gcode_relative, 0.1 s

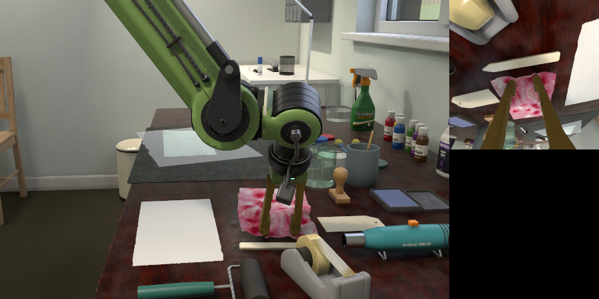R 531 -536 19, 32 29 -90, -67 74 0, 38. Camera -133 -969 386, 73 62 -27, 65 -76 0

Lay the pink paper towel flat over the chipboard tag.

G91 G1 X-1.3 Y-0.7 Z0.0 A0.0 B0.0 C0.0 S42.5
